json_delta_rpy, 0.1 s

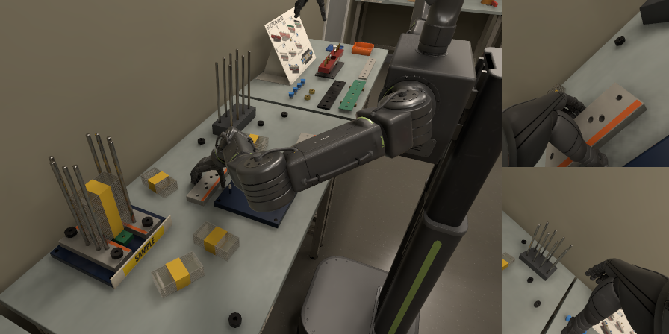R 435 -322 396, 0 0 -100, 100 0 0, 81, tips 13 -10 103, 18 89 104, 3 89 105, -11 90 102, -24 88 86. L 552 201 14, -1 0 -100, -100 -3 1, 72, tips 13 3 104, 18 -82 106, 4 -81 105, -10 -82 102, -23 -81 89. Base. Camera 103 882 691, 33 -72 -61, -91 -42 1

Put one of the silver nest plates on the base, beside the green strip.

{"left": {"grip": 0.82, "thumb": {"thumb_x": -0.1, "thumb_y": -5.9, "thumb_z": 0.0}, "index": {"index_x": 0.0, "index_y": 4.1, "index_z": 0.0}, "middle": {"middle_x": 0.0, "middle_y": 4.7, "middle_z": 0.1}, "ring": {"ring_x": 0.0, "ring_y": 3.7, "ring_z": 0.3}, "little": {"little_x": 0.2, "little_y": 6.1, "little_z": 2.5}}}
